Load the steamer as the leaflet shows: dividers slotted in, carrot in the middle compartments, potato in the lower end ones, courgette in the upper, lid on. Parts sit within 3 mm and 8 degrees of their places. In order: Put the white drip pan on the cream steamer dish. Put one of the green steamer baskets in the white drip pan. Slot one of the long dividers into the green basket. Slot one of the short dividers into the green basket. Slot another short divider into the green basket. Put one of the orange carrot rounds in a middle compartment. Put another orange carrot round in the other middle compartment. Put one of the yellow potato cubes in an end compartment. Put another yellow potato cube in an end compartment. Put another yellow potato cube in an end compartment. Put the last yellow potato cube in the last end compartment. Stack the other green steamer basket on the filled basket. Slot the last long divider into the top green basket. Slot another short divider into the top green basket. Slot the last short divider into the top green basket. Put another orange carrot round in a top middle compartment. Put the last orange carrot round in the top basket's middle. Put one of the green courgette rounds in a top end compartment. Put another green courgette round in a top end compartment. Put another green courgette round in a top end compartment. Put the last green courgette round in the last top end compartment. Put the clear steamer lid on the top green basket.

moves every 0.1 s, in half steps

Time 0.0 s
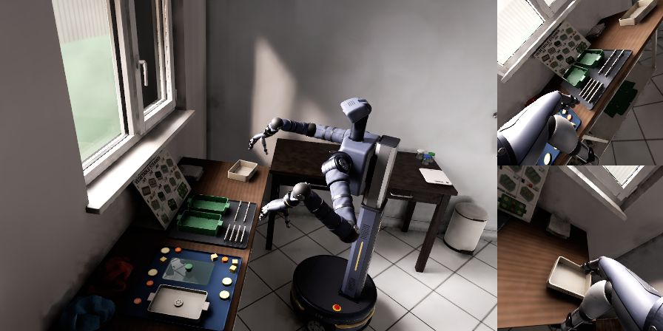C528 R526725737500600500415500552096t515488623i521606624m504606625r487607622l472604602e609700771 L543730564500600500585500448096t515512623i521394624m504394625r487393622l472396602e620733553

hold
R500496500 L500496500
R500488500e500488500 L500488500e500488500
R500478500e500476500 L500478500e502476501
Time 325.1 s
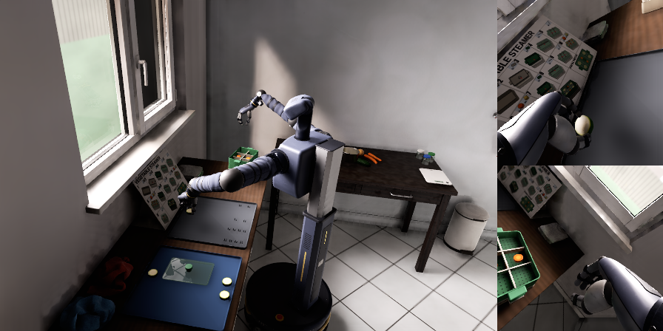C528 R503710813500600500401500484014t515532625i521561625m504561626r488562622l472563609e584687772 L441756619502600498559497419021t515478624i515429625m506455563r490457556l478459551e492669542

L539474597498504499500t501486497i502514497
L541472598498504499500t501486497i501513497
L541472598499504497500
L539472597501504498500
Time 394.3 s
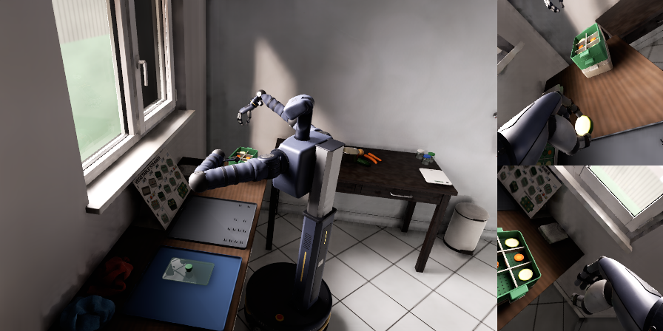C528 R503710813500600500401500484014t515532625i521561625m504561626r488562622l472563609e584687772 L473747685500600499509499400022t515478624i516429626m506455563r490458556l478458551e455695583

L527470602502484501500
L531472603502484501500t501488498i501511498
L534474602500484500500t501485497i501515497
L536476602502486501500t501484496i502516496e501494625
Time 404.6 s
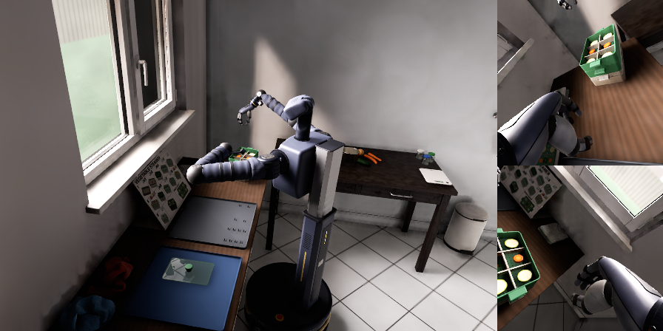C528 R503710813500600500401500484014t515532625i521561625m504561626r488562622l472563609e584687772 L477743695500600501522501403028t515483624i515424625m506457574r490460566l479461559e453694592

L475524393498512499500e542486373
L475524391498512499500
L475520391500512500500
L475518391500514500500
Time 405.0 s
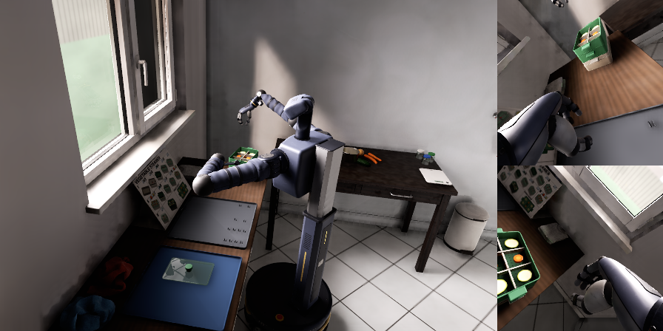C528 R503710813500600500401500484014t515532625i521561625m504561626r488562622l472563609e584686772 L471748668500600500512500401028t515483624i515424625m506457574r490460566l479461559e465691565

L475516393498514499500
L476518393498514499500
L478516396500514500500
L478512396500514500500e582482439
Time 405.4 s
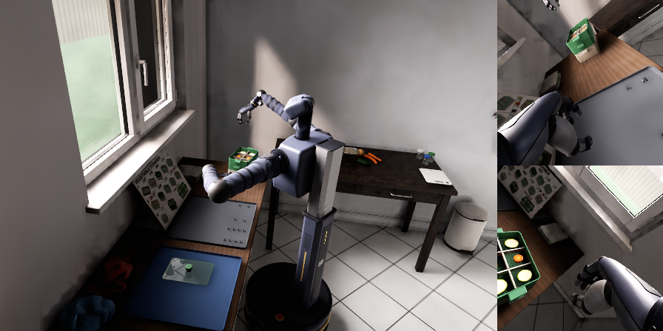C528 R503710813500600500401500484014t515532625i521561625m504561626r488562622l472563609e584686772 L466752644500600501502501400028t515483624i515424625m506457574r490460566l479461559e483685545

L481508393498514499500e580488449
L482506391498516499500e578492456
L482506389500516500500
L485504387500516500500
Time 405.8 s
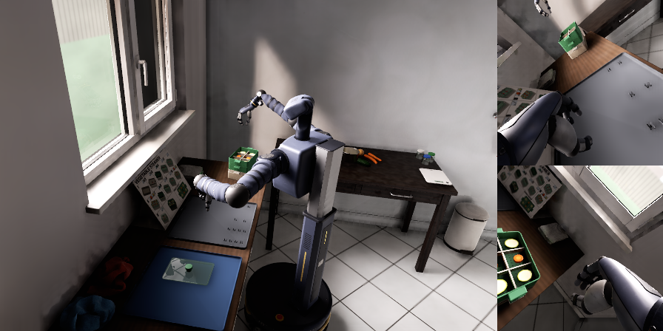C528 R504710813500600500401500484014t515532625i521561625m504561626r488562622l472563609e584687772 L462754620500600501491501400028t515483624i515424625m506457574r490460566l479461559e501683535

L489502389498516499500
L493506388498518499500
L490508389498516499500
L487508392498516499500
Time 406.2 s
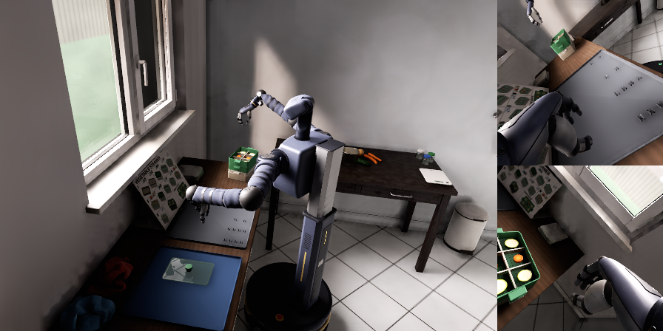C528 R504710813500600500401500484014t515532625i521561625m504561626r488562622l472563609e584687772 L460755595500600501480501402028t515483624i515424625m506457574r490460566l479461559e513682531

L485508394498516499500
L483508391498514499500
L482510391498512499500
L480512390498512499500e491512501
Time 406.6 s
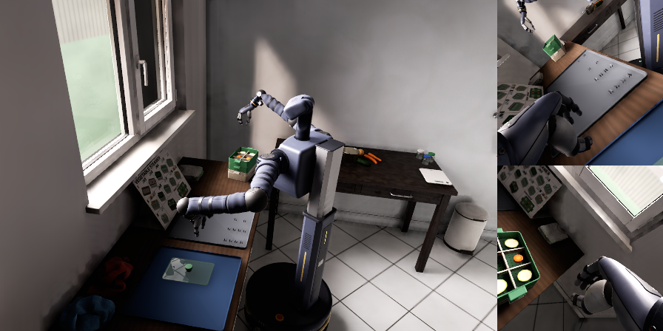C528 R503710813500600500401500484014t515532625i521561625m504561626r488562622l472563609e584687772 L457756574500600501471501404028t515483624i515424625m506457574r490460566l479461559e517683530

L480514390498512499500e487516502
L482512391497512501500e480512504
L483514393496512501500
L481516399496510499500
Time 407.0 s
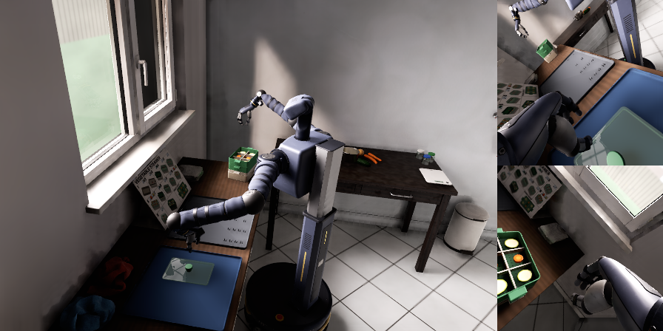C528 R503710813500600500401500484014t515532625i521561625m504561626r488562622l472563609e584687772 L453759550500600501463501407028t515483624i515424625m506457574r490460566l479461559e513686531

L483518418498508499500
L487522445498506499500
L491518470
L496508488
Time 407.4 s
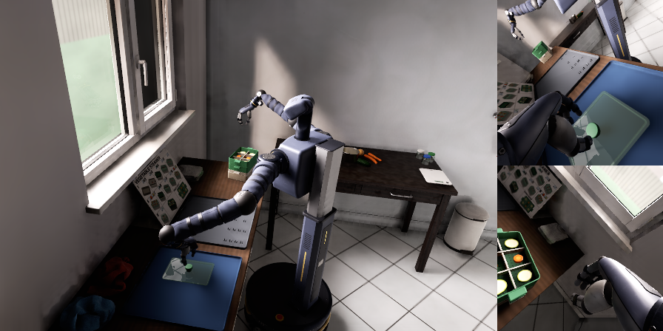C528 R503710813500600500401500484014t515532625i521561625m504561626r488562622l472563609e584687772 L450763534500600501458501409028t515483624i515424625m506457574r490460566l479461559e506689533

L499502497
hold
L499500497
hold
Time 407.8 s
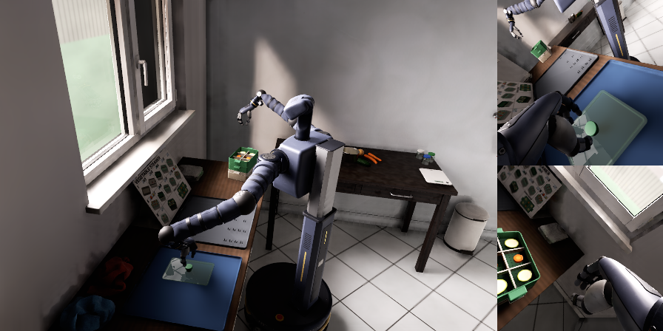C528 R504710813500600500401500484014t515532625i521561625m504561626r488562622l472563609e584687772 L450763533500600500458501409028t515483624i515424625m506457574r490460566l479461559e505689533

L500500500
hold
hold
L502518501
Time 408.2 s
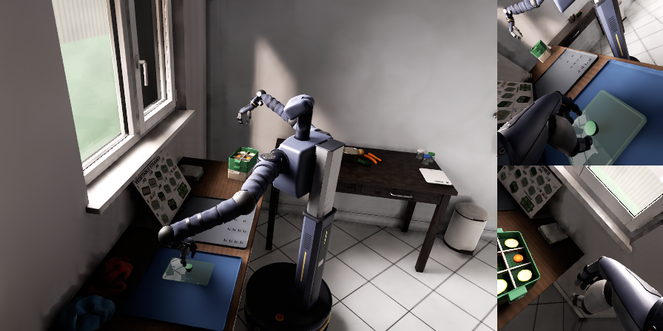C528 R504710813500600500401500484014t515532625i521561625m504561626r488562622l472563609e584687772 L450763533500600500458500409028t515483624i515424625m506457574r490460566l479461559e505689533

L503538499497502501500
L499540497
L499532497500500500500
L499518497
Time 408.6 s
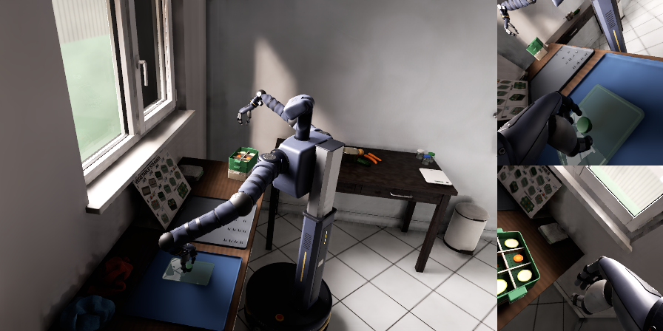C528 R503710813500600500401500484014t515532625i521561625m504561626r488562622l472563609e584687772 L450772533500600500457500410028t515483624i515424625m506457574r490460566l479461559e503691534

hold
hold
hold
Lt500496500i500504500
Lt500489500i500511500
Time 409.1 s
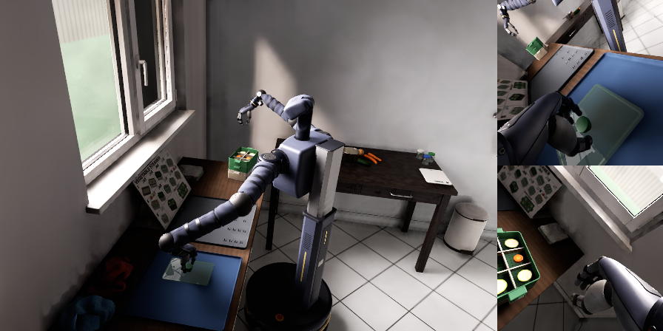C528 R503710813500600500401500484014t515532625i521561625m504561626r488562622l472563609e584687772 L450772533500600500457500410025t515481624i515426625m506457574r490460566l479461559e502692534

Lt500491499i500508499m500500499r500500499
Lt500499500i500501500m500500501r499500500
L500498500t500501500r499500500
Lt501487497i502514497m500500499r500500499l500500499
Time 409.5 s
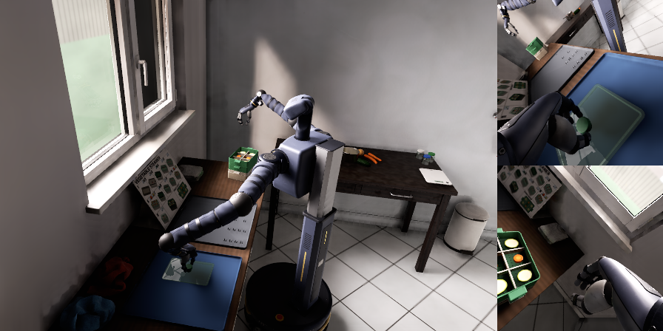C528 R503710813500600500401500484014t515532625i521561625m504561626r488562622l472563609e584687772 L450772533500600500457500410018t515476624i515430625m506457575r490460566l479461559e502692534

Lt502472491i504528490m500500497r500500497l500500497
Lt504465485i506536484
Lt503466486m500500497r500500497
L500500500i505534485m500500497r500500497l501499498
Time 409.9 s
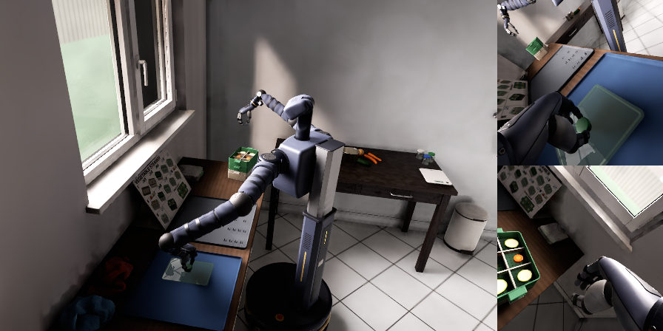C528 R503710813500600500401500484014t515532625i521561625m504561626r488562622l472563609e584687772 L450772533500600500457500410012t515472624i515434624m506457571r490460562l479461556e502692534

L501496503m500500497l501499498
L502478507t504468487i506533486m500500497r500500497l501499498
L503458516500498500500t504471489i505530488m500500497r500499497l500500498
L509456549500494500500t503474491i503526490m500500497l500500498
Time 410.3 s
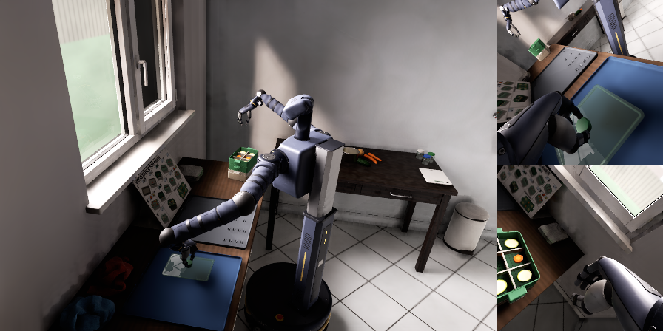C528 R503710813500600500401500484014t515532625i521561625m504561626r488562622l472563609e584687772 L450766536500600500458499409013t515473624i515434625m507456567r490460559l479460554e505690533

L514462585500490500500t503477493i504523492m500500497r500499497l500500498
L512468603500488500500t502481494i504520494m500500497l500499498
L508472608500486500500t501483495i503517495m500499498r500499498
L508478608503486499500t501484495i502516495m500499498
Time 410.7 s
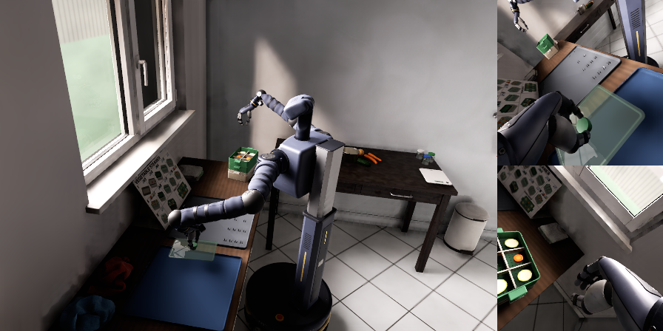C528 R504710813500600500401500484014t515532625i521561625m504561626r488562622l472563609e584687772 L452760555500600499466499406013t515473624i516433625m507456564r490459557l478459552e513686531

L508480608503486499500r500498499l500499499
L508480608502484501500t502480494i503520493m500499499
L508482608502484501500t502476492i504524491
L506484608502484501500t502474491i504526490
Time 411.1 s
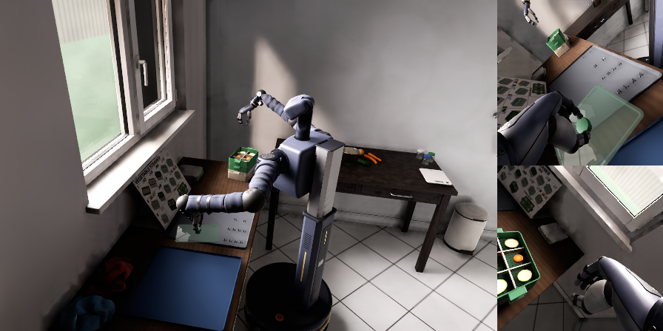C528 R504710813500600500401500484014t515532625i521561625m504561626r488562622l472563609e584687772 L454756582500600499478499402014t515473624i515434625m507455562r490457556l478458551e514684531

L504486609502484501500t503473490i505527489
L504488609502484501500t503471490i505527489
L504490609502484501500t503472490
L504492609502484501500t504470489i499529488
